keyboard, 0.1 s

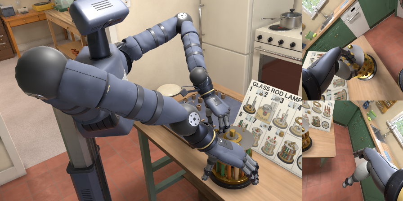R 142 552 541, 0 100 0, 100 0 -3, 96, tips 15 -12 123, 21 106 124, 4 106 125, -13 107 122, -28 104 102. L 188 677 919, 0 100 0, -60 0 80, 29, tips 15 -25 124, 24 -69 126, 6 -68 125, -10 -40 66, -21 -39 60. Base. Camera 892, -5 49 87, 99 11 0

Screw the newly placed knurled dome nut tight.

L> r1 q3 x1
